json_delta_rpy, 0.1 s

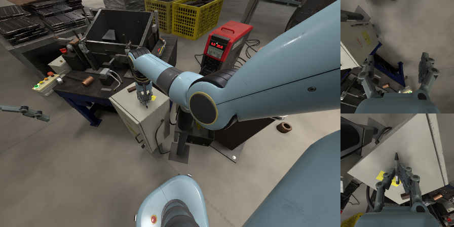R 532 -149 830, 9 6 -99, 29 95 9, 10. L 501 241 973, 0 0 -100, 0 100 0, 104. Camera 131 -40 1276, 48 -32 -82, -55 -84 0

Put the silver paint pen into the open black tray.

{"right": {"grip": 0.00}}
